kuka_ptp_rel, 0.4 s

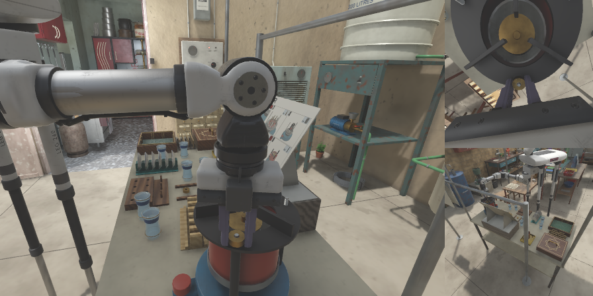R joints 50 100 -91 73 -80 92 103, 840 -135 223, 0 0 -100, 98 19 0, 24. Torso joints 688. Base. Camera 885 -407 471, -24 91 -35, 97 26 2

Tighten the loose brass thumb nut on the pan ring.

PTP_REL {A1 0.08, A2 0.00, A3 0.02, A4 0.08, A5 -0.02, A6 -0.04, A7 -0.01}
GRIP(39.4)
